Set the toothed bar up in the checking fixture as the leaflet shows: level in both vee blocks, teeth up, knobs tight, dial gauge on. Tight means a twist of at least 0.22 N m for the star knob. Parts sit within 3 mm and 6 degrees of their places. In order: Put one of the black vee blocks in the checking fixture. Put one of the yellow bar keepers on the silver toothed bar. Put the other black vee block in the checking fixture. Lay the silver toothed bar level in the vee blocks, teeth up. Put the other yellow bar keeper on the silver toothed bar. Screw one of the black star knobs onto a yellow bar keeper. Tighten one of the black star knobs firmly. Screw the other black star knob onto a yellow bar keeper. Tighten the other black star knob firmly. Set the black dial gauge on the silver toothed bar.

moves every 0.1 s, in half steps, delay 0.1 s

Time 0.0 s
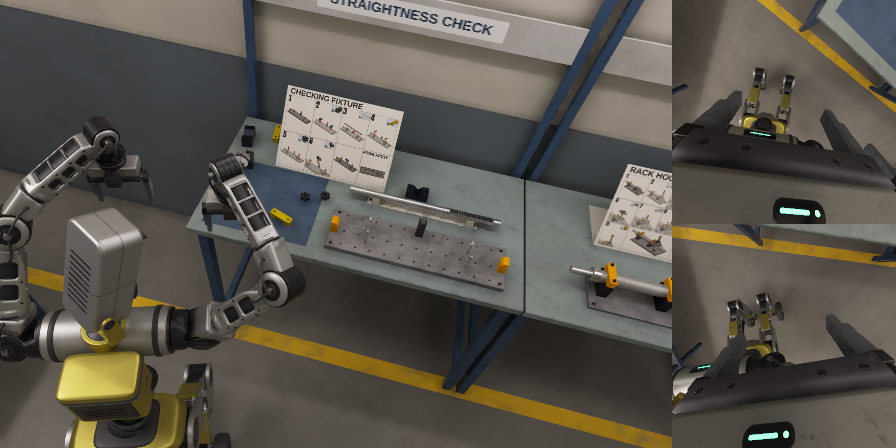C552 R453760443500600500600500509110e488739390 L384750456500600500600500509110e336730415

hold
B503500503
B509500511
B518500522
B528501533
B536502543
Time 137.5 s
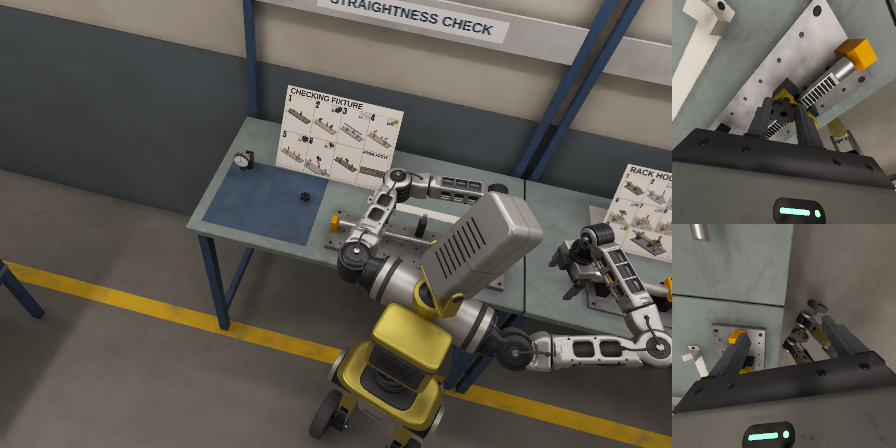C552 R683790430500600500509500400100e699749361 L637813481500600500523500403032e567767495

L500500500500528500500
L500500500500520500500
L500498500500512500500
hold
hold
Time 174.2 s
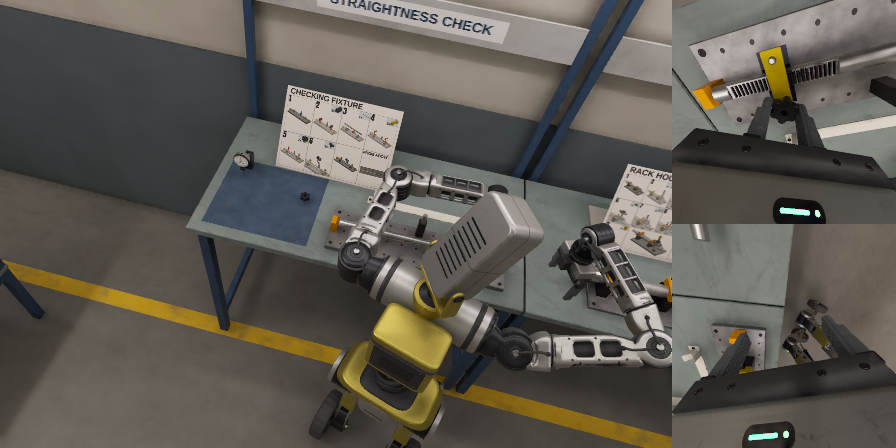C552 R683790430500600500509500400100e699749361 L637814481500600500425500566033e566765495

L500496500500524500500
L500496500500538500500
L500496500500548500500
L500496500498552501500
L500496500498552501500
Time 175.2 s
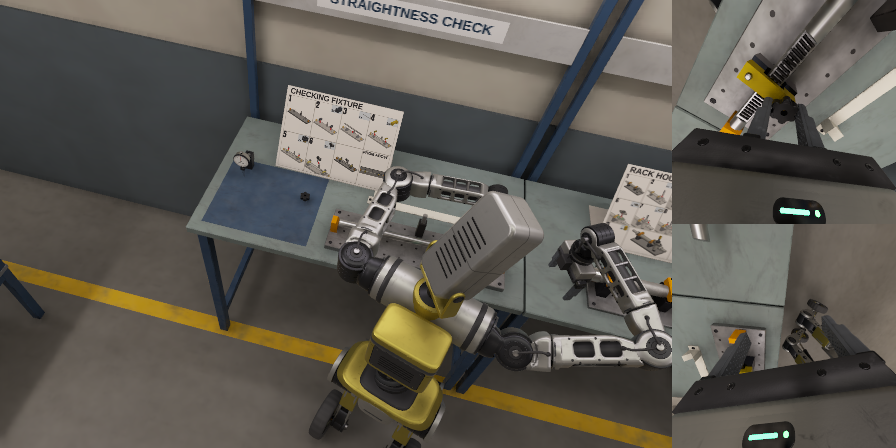C552 R683790430500600500509500400100e699749361 L637814481499600500476500597033e566766495

hold
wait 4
L501496502500510500500
L501496502500522500500
L501496502500536500500
L501496502500546500500
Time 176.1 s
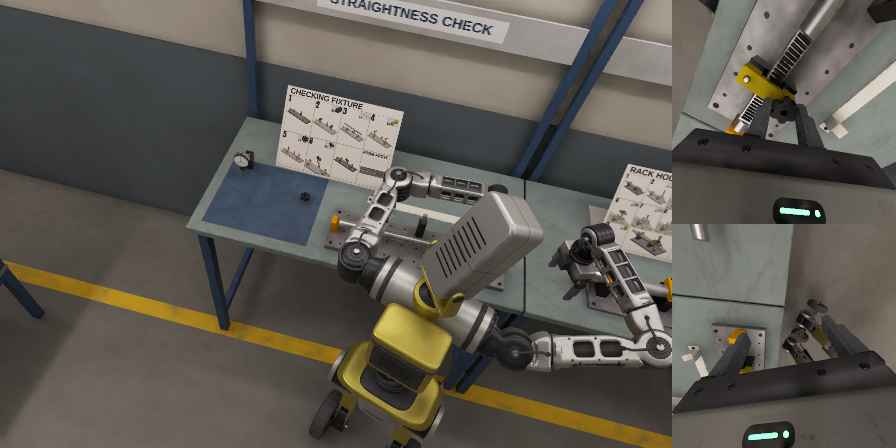C552 R683790430500600500509500400100e699749361 L637814481499600500485500599033e566766495

L501496502500552500500
L501496502500552500500
L501496502500542500500
L501496502500528500500
L501496502500514500500
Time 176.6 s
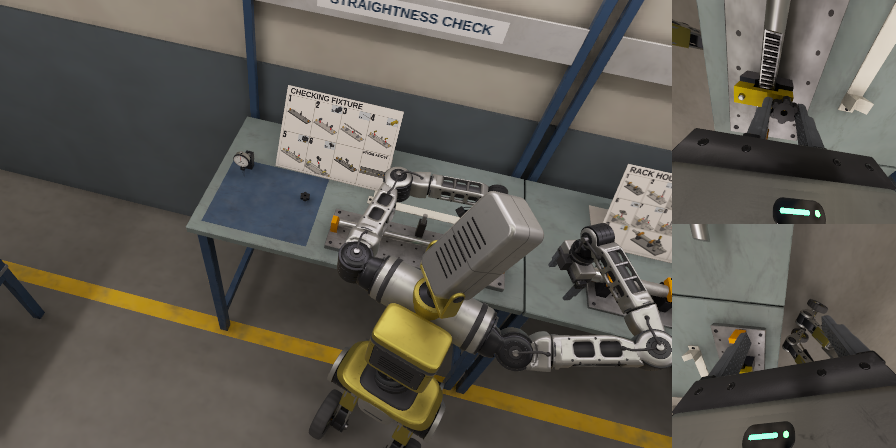C552 R683790430500600500509500400100e699749361 L637814480499600500532500595033e567766495

hold
hold
L501496502500500500500
hold
hold
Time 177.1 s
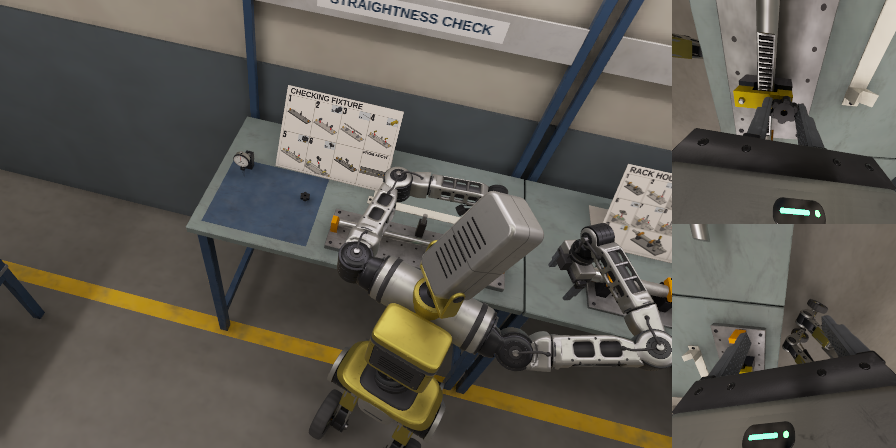C552 R683790430500600500509500400100e699749361 L637814480499600500536500593033e567766495

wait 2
L501496502500510500500
L501496502500524500500
L501496502500536500500
L501496502500546500500
L500496500500552500500
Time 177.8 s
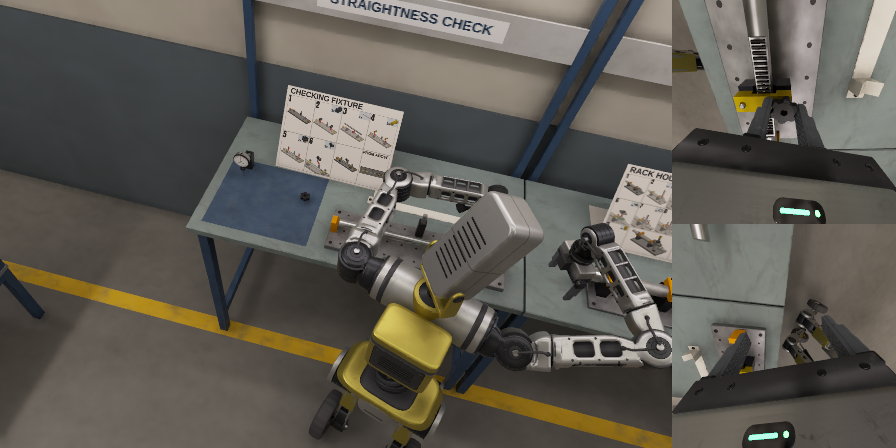C552 R683790430500600500509500400100e699749361 L637814480500600500556500583033e567766495

L500496500500550500500
L501496502500540500500
L501496502500530500500
L501496502500516500500
hold
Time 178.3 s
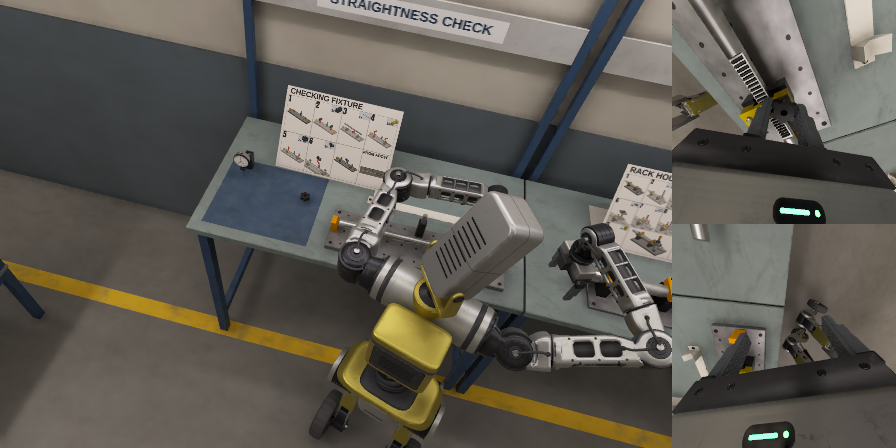C552 R683790430500600500509500400100e699749361 L637814480500600500583500556033e566767495

hold
hold
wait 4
L501496502500510500500
L501496502500524500500
L501496502500538500500
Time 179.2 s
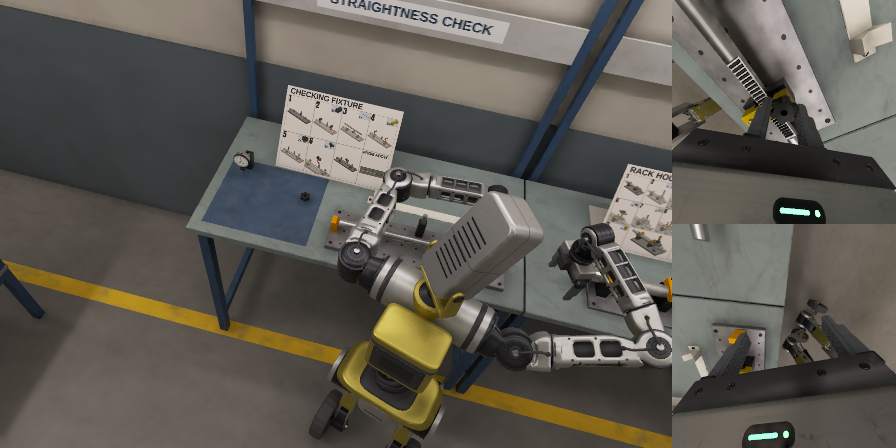C552 R683790430500600500509500400100e699749361 L637814480500600500588500548033e566767495

L501496502500546500500
L501496502500550500500
L501496502500550500500
L501496502500542500500
L501496502500530500500
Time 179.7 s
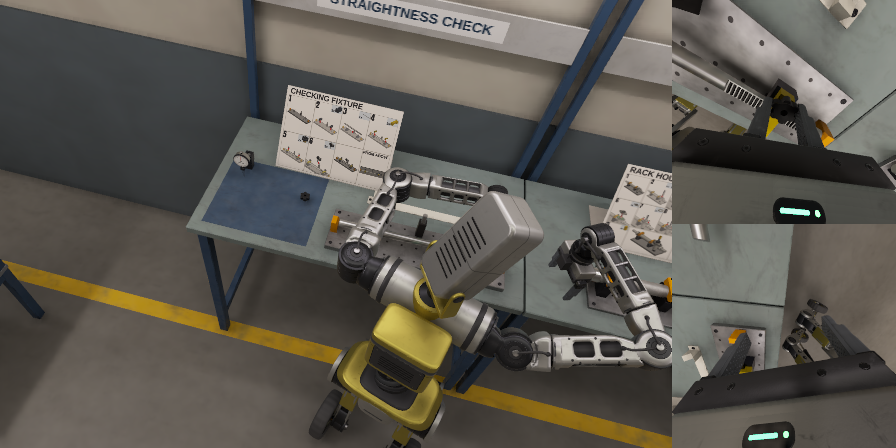C552 R683790430500600500509500400100e699749361 L637814480500600500600500505033e566767495

L501496502500516500500
hold
hold
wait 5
L501496502500510500500
L501496502500524500500
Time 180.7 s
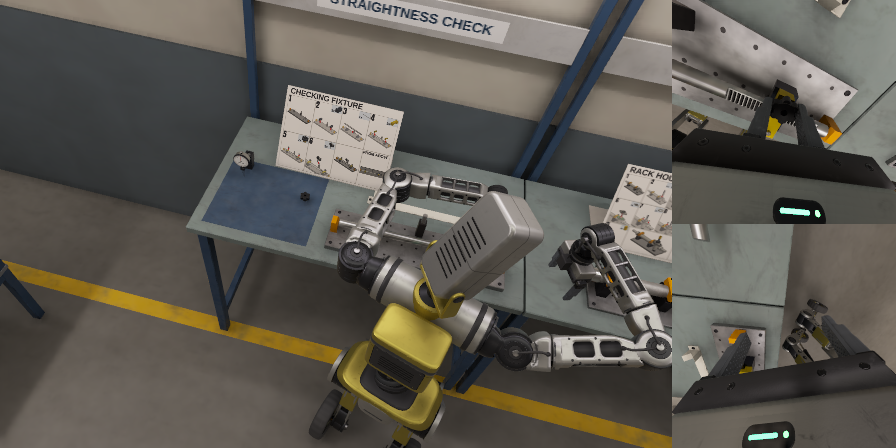C552 R683790430500600500509500400100e699749361 L637814480500600500600500497033e566767495

L501496502500538500500
L501496502500548500500
L503496501500552500500
L503496501500552500500
L503496501500544500500
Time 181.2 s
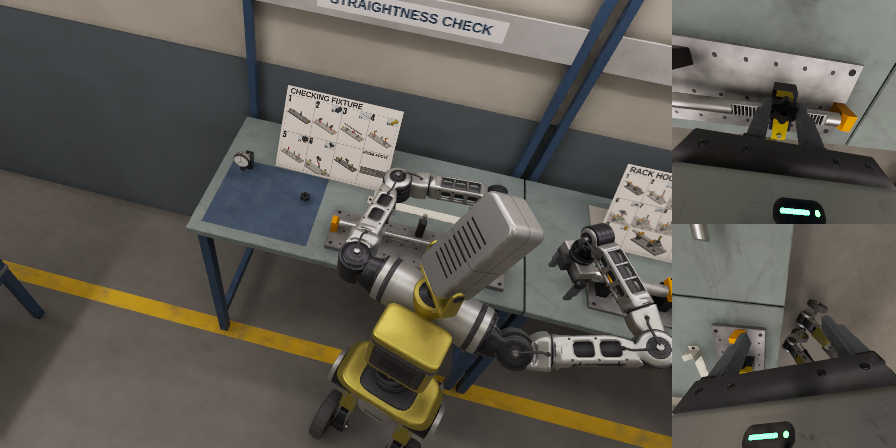C552 R683790430500600500509500400100e699749361 L637814481500600500591500458033e567767495

L502496499500532500500
L499496498500518500500
L499498498500508500496
hold
hold
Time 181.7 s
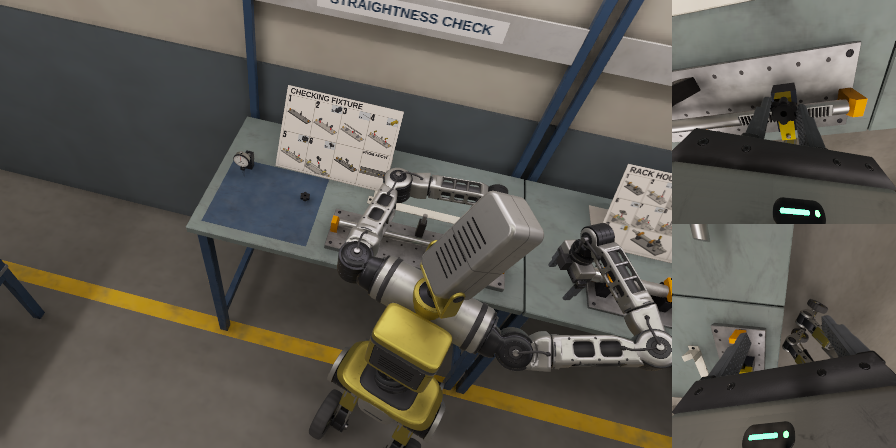C552 R683791430500600500509500400100e699749361 L637814481500600500581500442035e567767495

hold
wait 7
L500498500500500500492
hold
L500498500500506500500
L500498500500510500500
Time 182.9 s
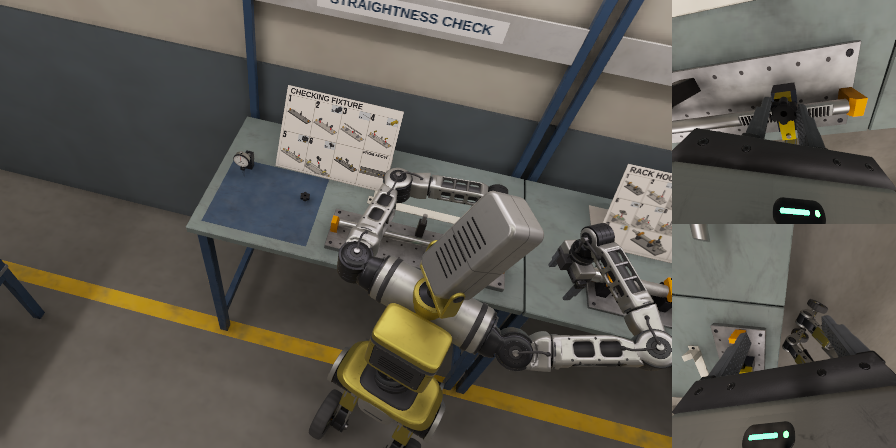C552 R683791430500600500509500400100e699749361 L637814481500600500581500441034e567767495

L500498500500516500500
L500496500500520500500
L500496500500522500500
L499496498500520500500
L499498498500516500500
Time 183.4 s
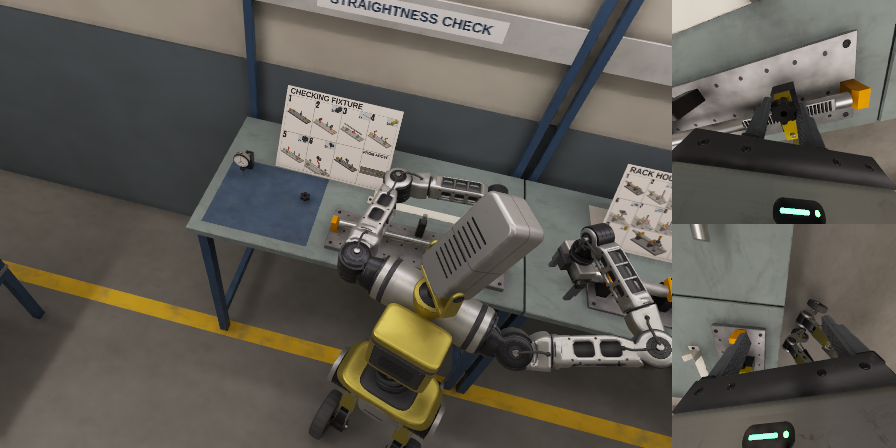C552 R683791430500600500509500400100e699749361 L637814481500600500572500431035e567767495

L499498498500514500500
hold
hold
hold
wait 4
L500498500500504500519
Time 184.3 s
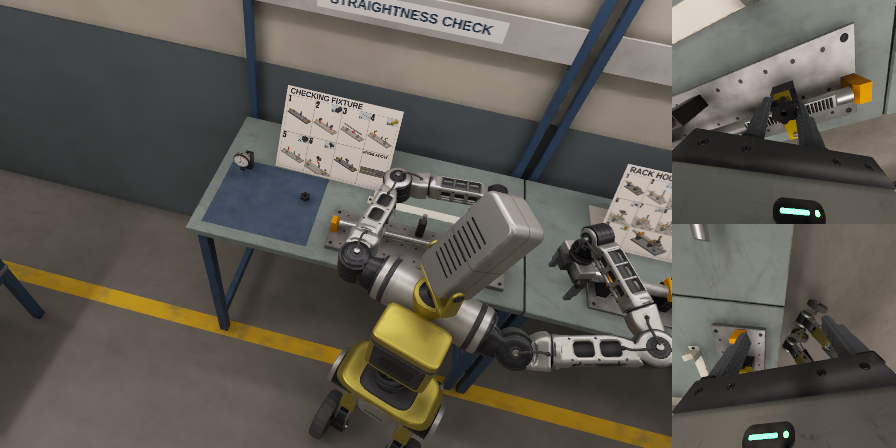C552 R683791430500600500509500400100e699749361 L637814481500600500568500427035e567767495

hold
hold
hold
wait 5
L500502500
hold
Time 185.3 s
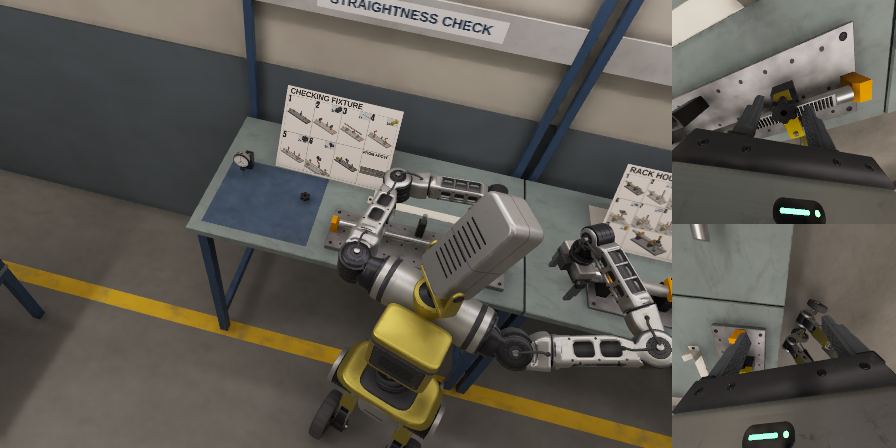C552 R683790430500600500509500400100e699749361 L637814481500600500567500425054e567767495

hold
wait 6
L500484500
L500466500
L500448500500498500500
L498438501500496500500
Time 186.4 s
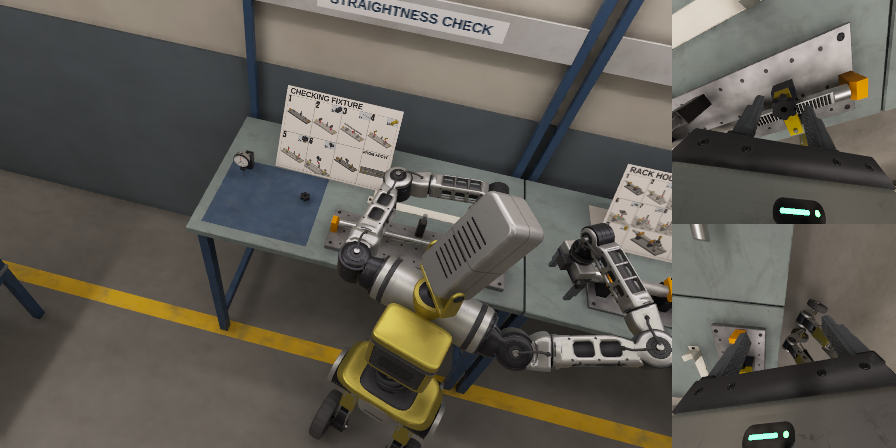C552 R683790430500600500509500400100e699749361 L637809481500600500567500426054e567764494

L489446504500488500500
L481464508500478500500e482470503
L474484512498470501500e471468507
L471494513500468500500
L469498514500466500500
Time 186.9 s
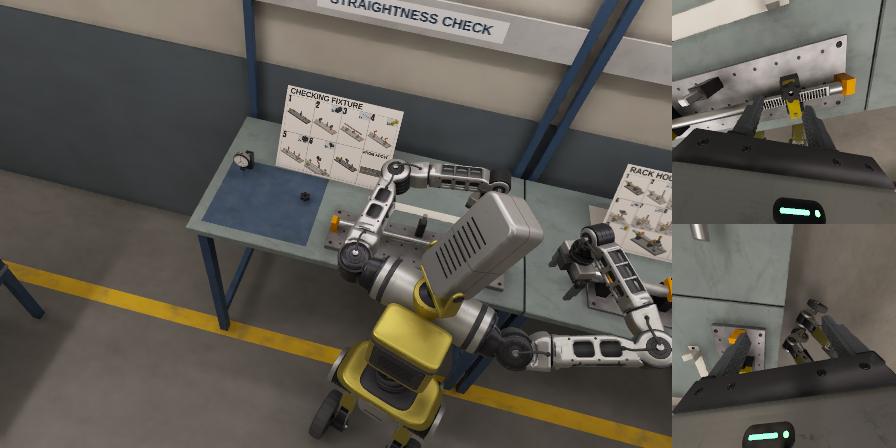C552 R683791430500600500509500400100e699749361 L632799483500600500580500440054e561756496

L469500514500464500500
L471500513500464500500
L470498511499466503500
L470498511499466503500
L470498511500464500500
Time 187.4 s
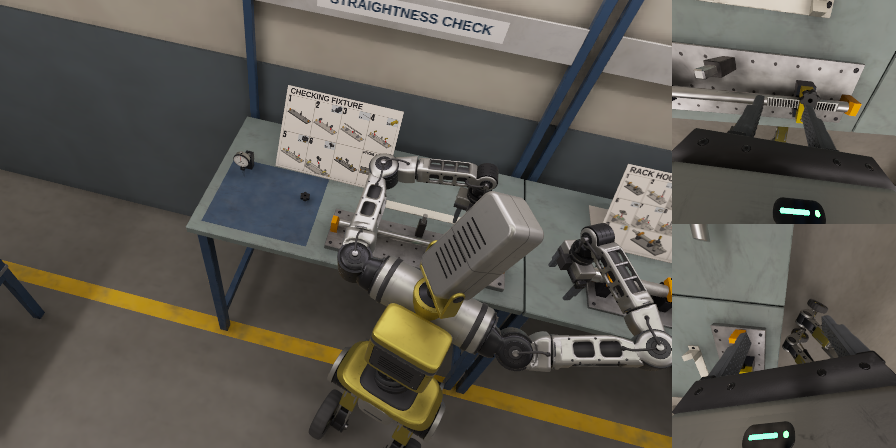C552 R683790430500600500509500400100e699749361 L625799486500600500594500466054e555756498

L469498514500464500500
L469498514500466500500
L468498512500466500500
L468498512500466500500
L471498513500466500500
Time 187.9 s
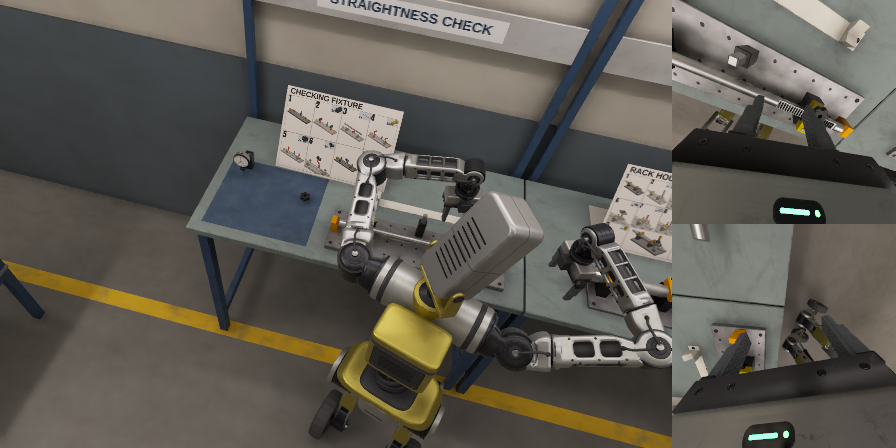C552 R683790430500600500509500400100e699749361 L615798490500600500600500503054e544756500

L471498513500464500500
L468498512501464502500
L466498513501466502500
L464498513500466500500
L461500516500466500500
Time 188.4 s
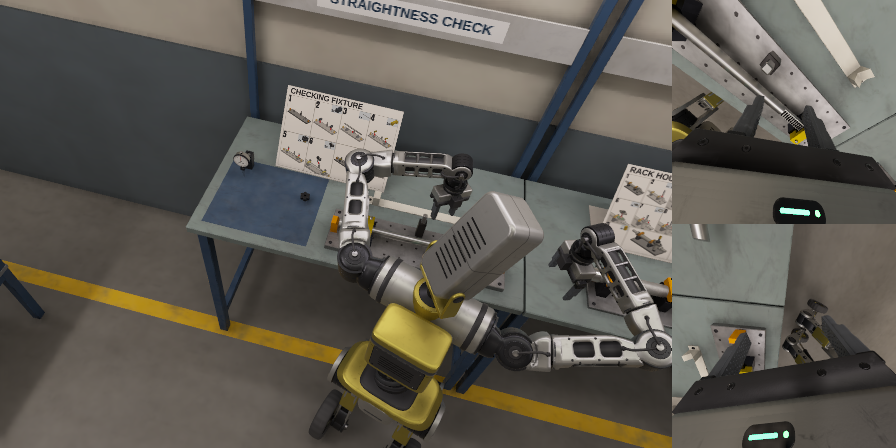C552 R683790430500600500509500400100e699749361 L606797494500600500593500537054e535756501

L459500517500466500500e455494497
L457498515500464500500
L455498516498464501500
L453500517498466501500
L453500517500466500500
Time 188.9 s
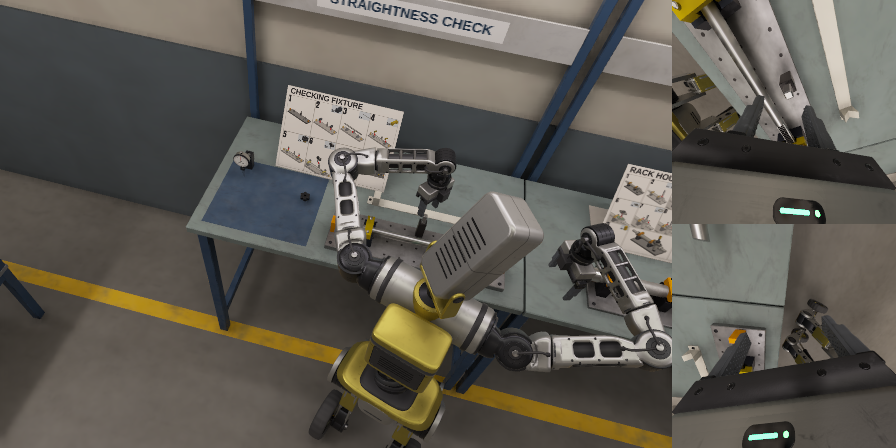C552 R683790430500600500509500400100e699749361 L594797498500600499575501566054e522756500

L455500516501466502500
L455500518501466502500
L455500518500464500500
L455500516500464500500
L455502516500466500500
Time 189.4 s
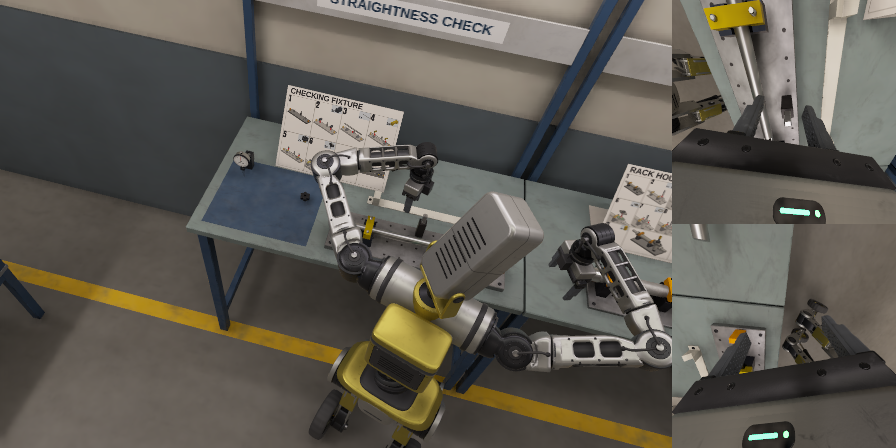C552 R683790430500600500509500400100e699749361 L581797503500600500549500587054e510757498

L455502516501466502500
L455500516501466502500
L455500516500466500500
L455500518500464500500
L455500518500464500500
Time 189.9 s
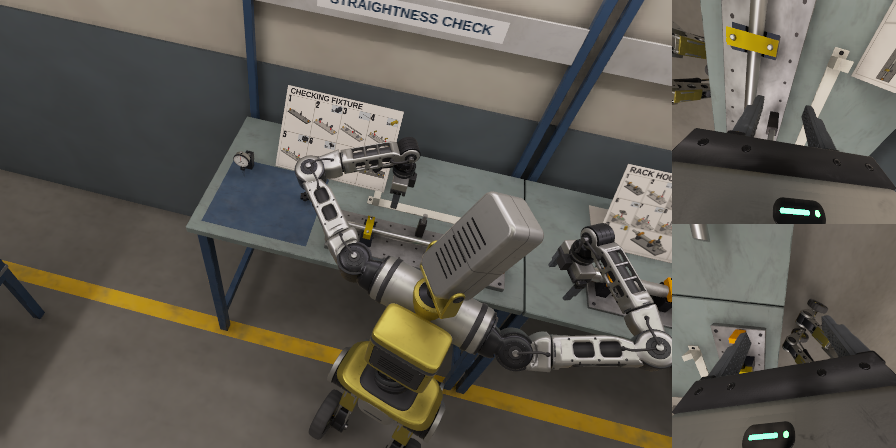C552 R683790430500600500509500400100e699749361 L569797508500600500517500598054e499760493

L455500518500466500500
L453500517501466502500
L453500517501466502500e469504480
L453502517500466500500e468504478
L452506519500464500500e468510478
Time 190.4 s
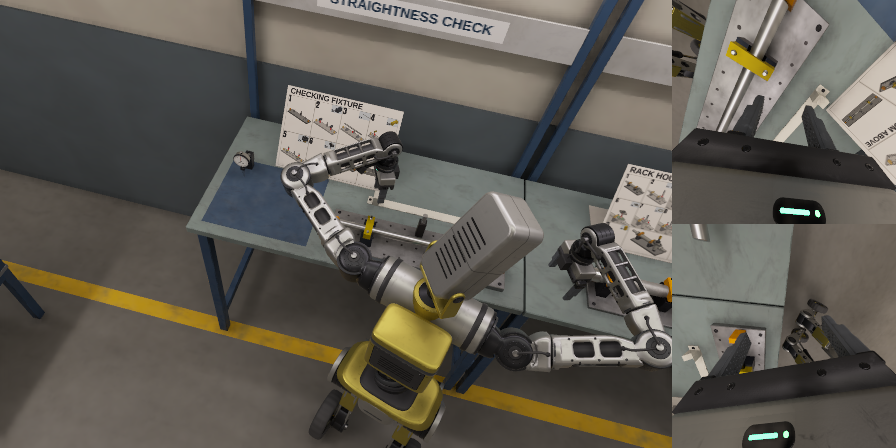C552 R683790430500600500509500400100e699749361 L556797513500600500484500599054e490762488

L452510519500464500500e470510478
L452512519500466500500
L450512522501466502500
L450512522501464502500
L450512522500464500500
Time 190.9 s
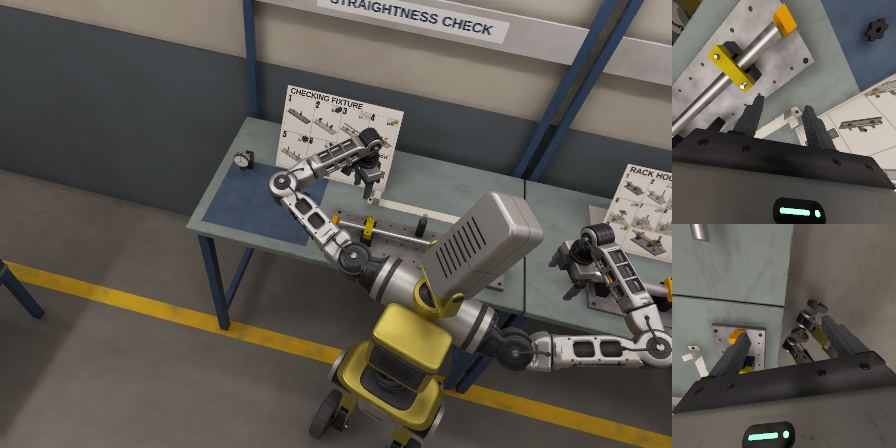C552 R683791430500600500509500400100e699749361 L542800518499600500451500587054e482765482

L452512521500466500500
L452512519500466500500
L450512520500466500500
L450512520501466502500
L450512522501464502500
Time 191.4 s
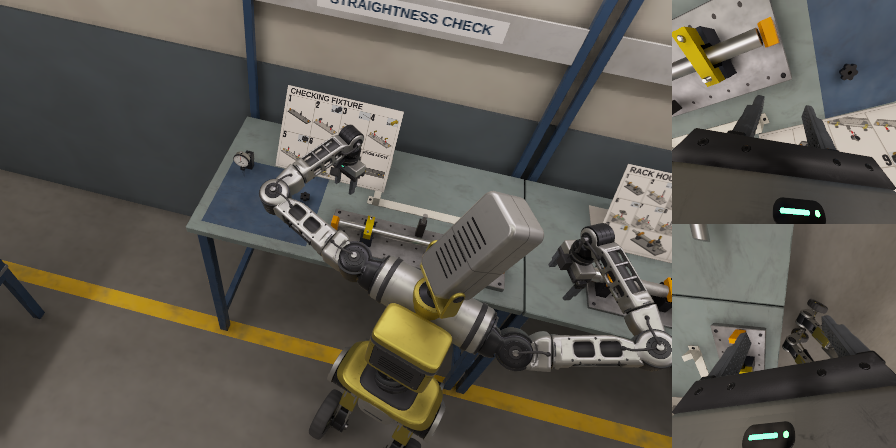C552 R683790430500600500509500400100e699749361 L528804524500600499425500566054e477768477

L450512522500464500500
L450512520500466500500
L452512519501466502500
L452512519501464502500
L450512520500464500500
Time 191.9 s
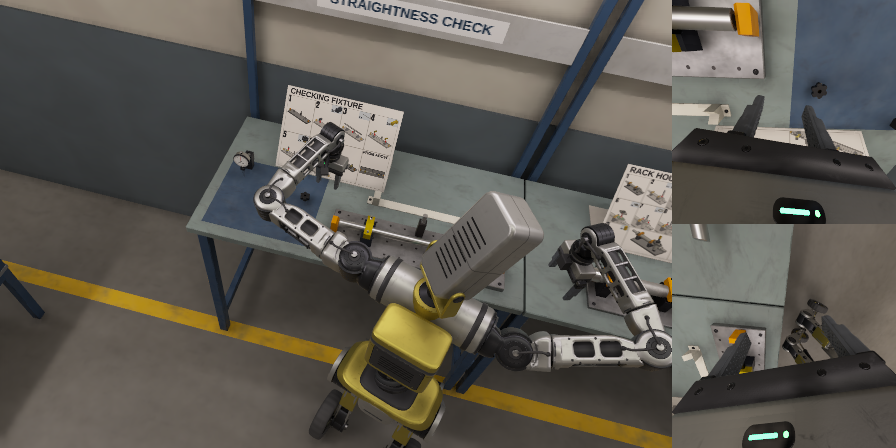C552 R683790430500600500509500400100e699749361 L514807530499600499407500537054e474770473

L450514520502466499500
L456526520503472501500
L464540518501476502500
L471556515500484500500
L476566512500490500500
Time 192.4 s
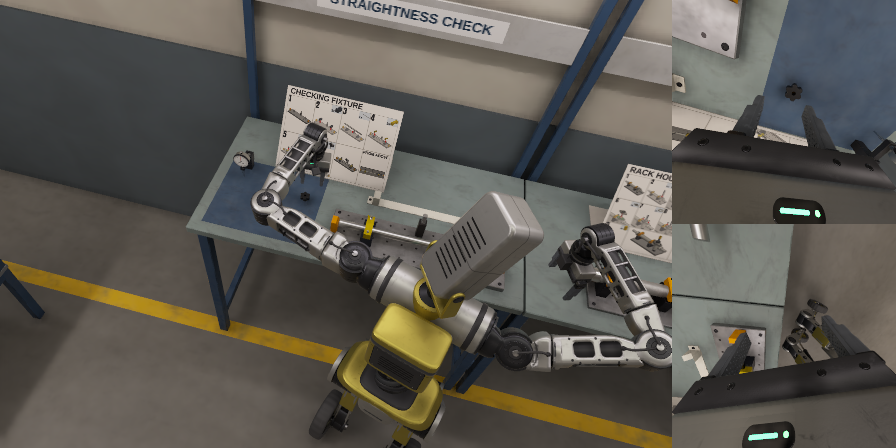C552 R683790430500600500509500400100e699749361 L502815535499600499400500510054e472771471

L481556508
L487538506500498500500
L494518502
hold
L500500500
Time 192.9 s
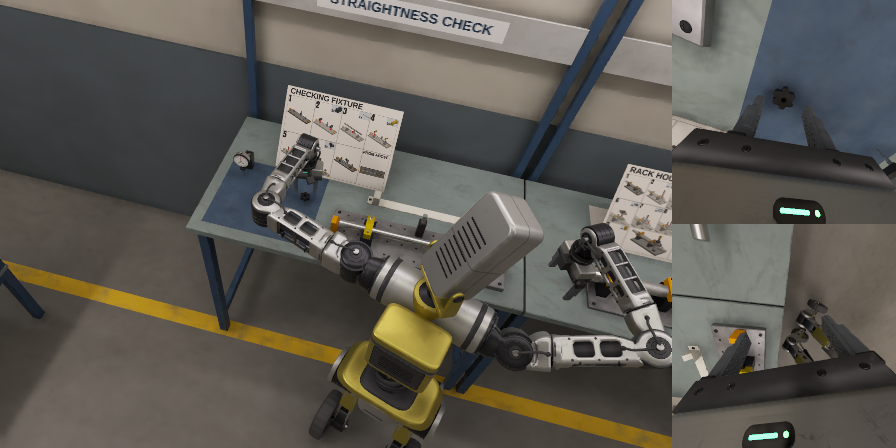C552 R683790430500600500509500400100e699749361 L499826537500600499400500506054e472771470

hold
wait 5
L500506500
L502512499500498500500
L502522499
L500528500502500499500
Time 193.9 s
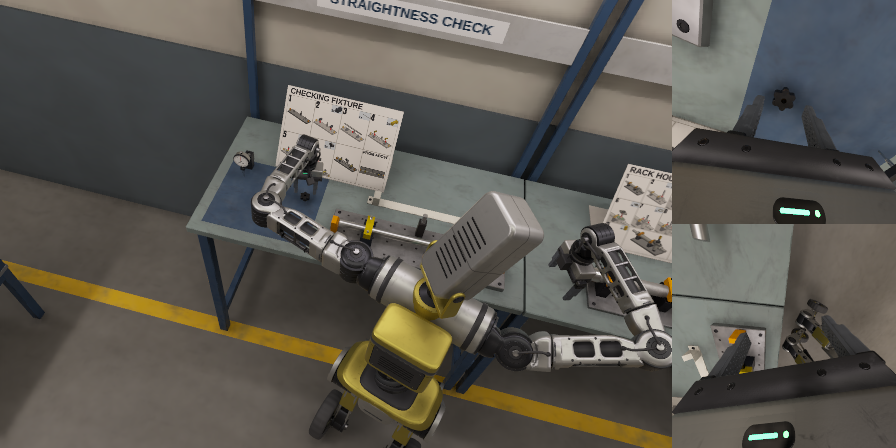C552 R683790430500600500509500400100e699749361 L499828537500600499400500505054e472772470

L500530500
L500528500502498499500
L500522500
L500514500
L500508500
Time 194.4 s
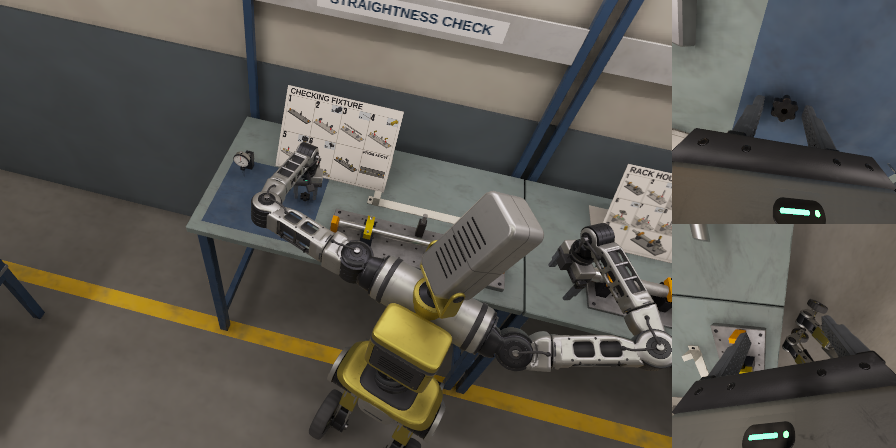C552 R683790430500600500509500400100e699749361 L499835537500600500400500505054e472772470

hold
hold
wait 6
L500500500500500500460
L500500500500500500460
L500500500500500500460
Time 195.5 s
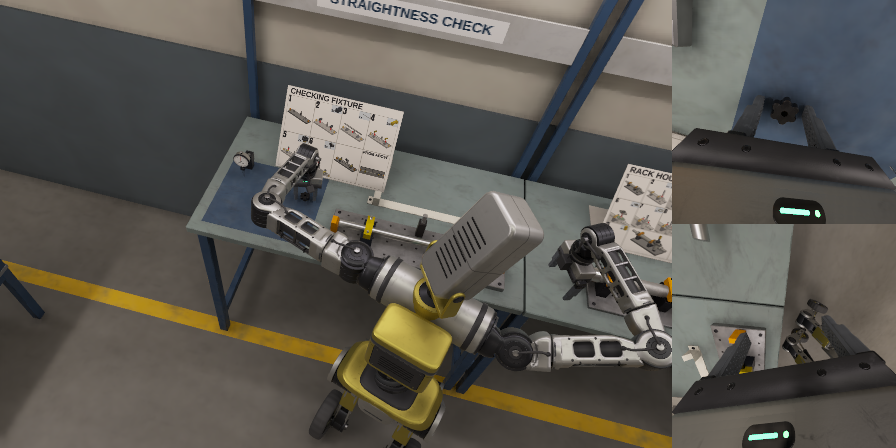C552 R683790430500600500509500400100e699749361 L499836537500600501400500505033e472772470

L500500500500500500490
L500500500500500500490
L500500500500500500490
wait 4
L500484500
L500466500
L500446500
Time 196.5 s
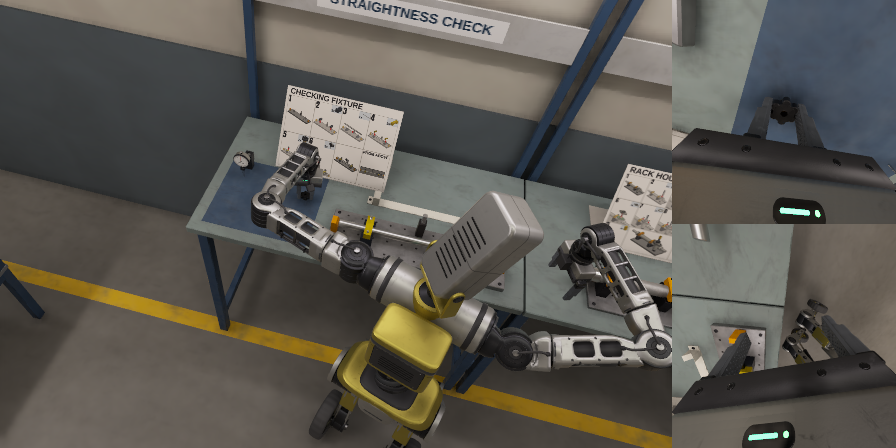C552 R683790430500600500509500400100e699749361 L499832537500600501400500505032e471772470

L502434499
L513430494500494500500
L525436486498484501500
L537448476498476501500
L547458471498470501500
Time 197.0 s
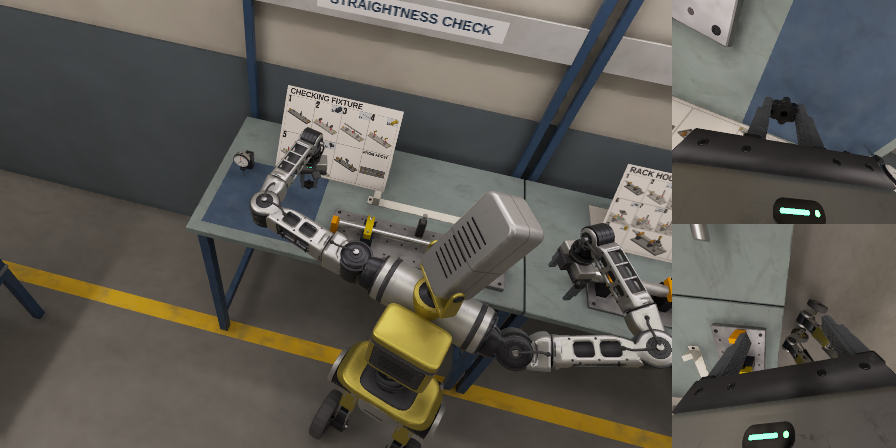C552 R683790430500600500509500400100e699749361 L504815534500600500400500494032e471771470

L551462469500468500500
L551464469500468500500
L551466468498466501500
L553466469497466499500
L551474469499466498500
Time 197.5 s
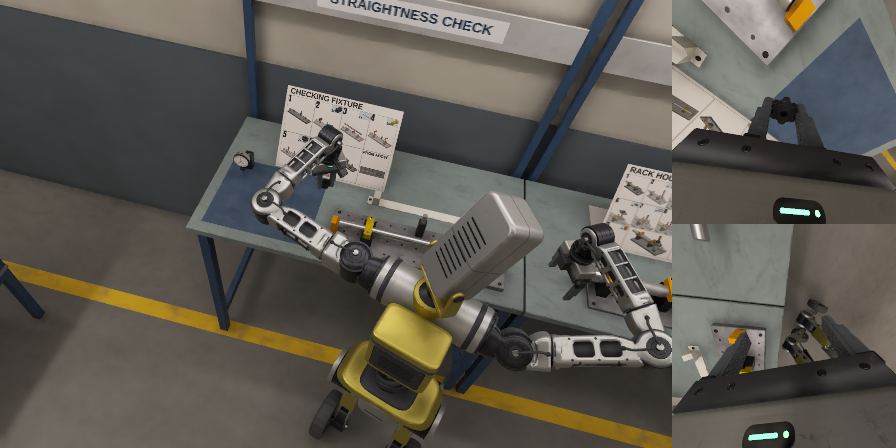C552 R683790430500600500509500400100e699749361 L518805525500600500407500463032e473770472

L549484468500466500500
L547492469500466500500
L547498471500466500500
L547500471497468499500
L547500471497468499500
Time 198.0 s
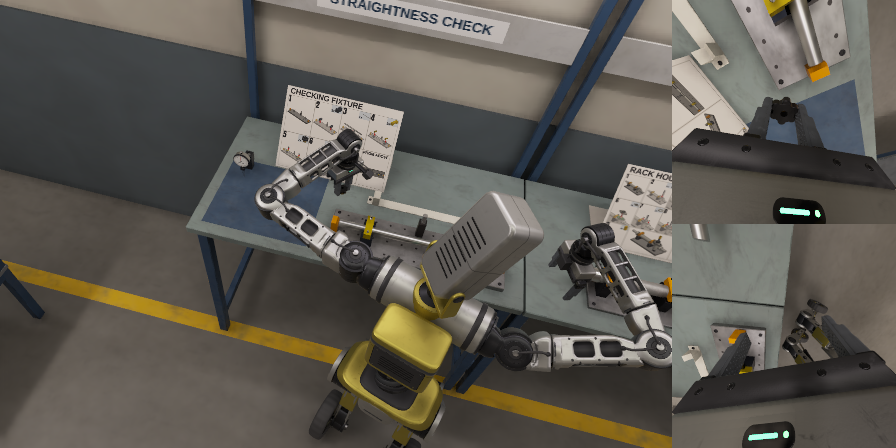C552 R683790430500600500509500400100e699749361 L532802516500600500424500435032e476769476

Re500502500 L547500471500466500500e513488515
L547502471500466500500
L546498471500466500500
L546500471500466500500
L546500471499466498500
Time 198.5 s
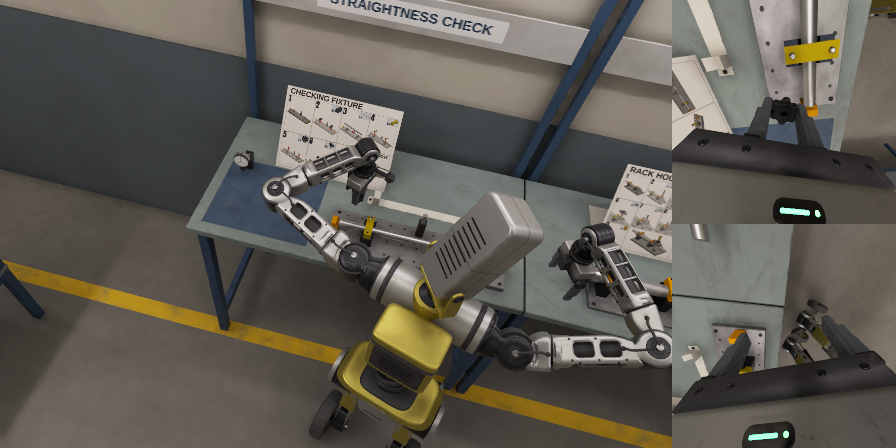C552 R683790430500600500509500400100e699749361 L545802508499600500449500414032e481766481

L546502471499468498500
L540512475500470500500
L531524480500476500500
L519530488500484500500
L508530493500490500500
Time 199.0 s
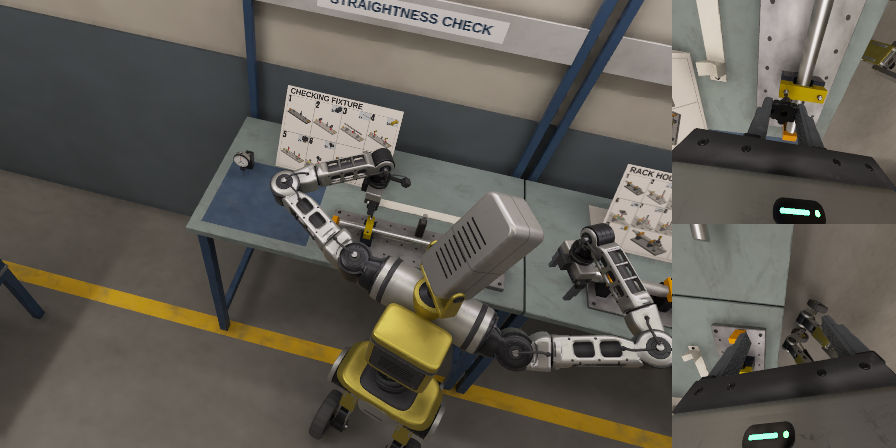C552 R683790430500600500509500400100e699749361 L554807502500600500471500404032e485765485

L501520497
L500506500499498498500
hold
L500498500500500500500
hold
hold
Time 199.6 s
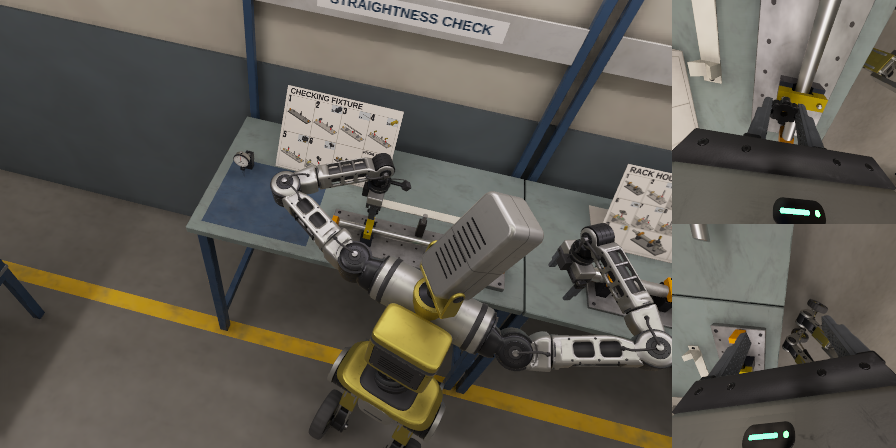C552 R683790430500600500509500400100e699749361 L554809501500600500474500404032e485766485

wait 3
L500502500500488500500
L497504499500478500500
L497506499
L500506500500496500500
L500506500
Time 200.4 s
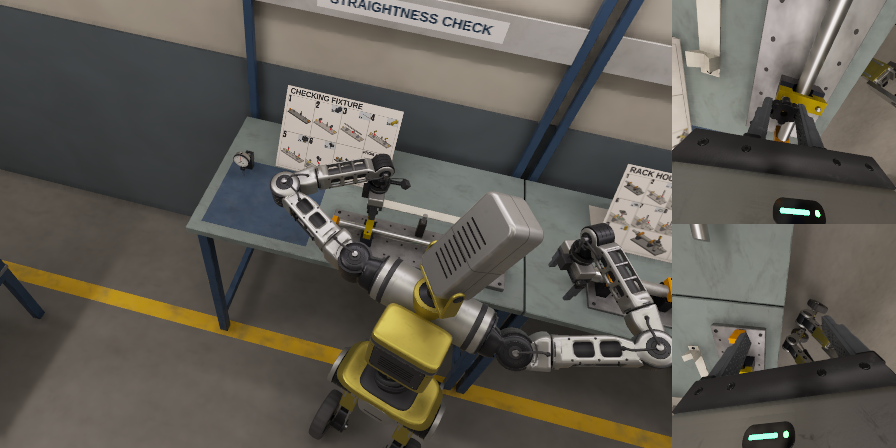C552 R683790430500600500509500400100e699749361 L554810501500600500483500401032e485766485

L500506500
L500508500
L500508500
L500506500
L500506500
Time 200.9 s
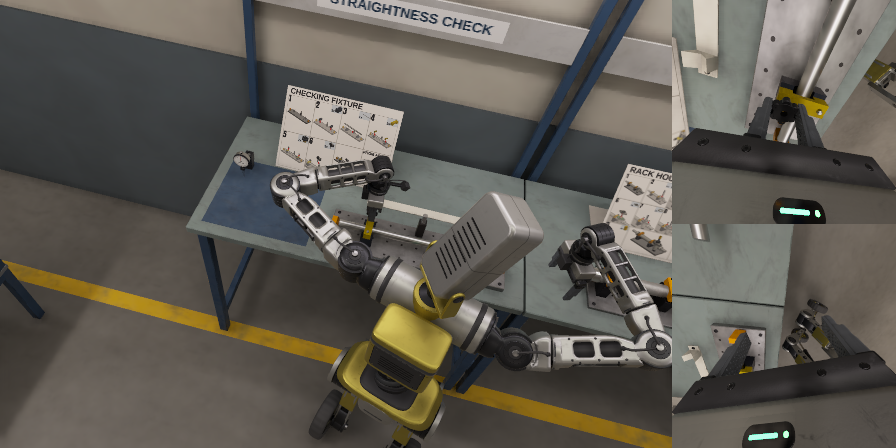C552 R683790430500600500509500400100e699749361 L554812501500600500483500401032e485767485

L500506500
L500506500
hold
hold
hold
